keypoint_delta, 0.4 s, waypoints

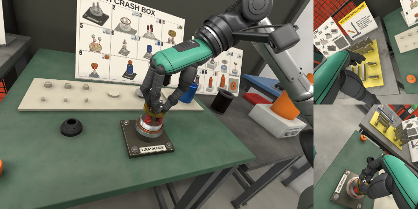R 53 155 256, 0 100 0, -95 0 -32, 6, tips 16 35 124, 24 56 125, 6 57 125, -10 42 60, -21 40 54. L -248 -19 73, 0 100 0, 63 0 -77, 96, tips 15 12 123, 21 -106 124, 4 -106 125, -13 -107 122, -28 -104 102. Base. Head -42 14. Camera 266, 15 51 84, 96 -27 0

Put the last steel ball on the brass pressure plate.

R500502499493499498505499502t499504499i500498499m500498499r500499500l500500500 L500500500 B500500500
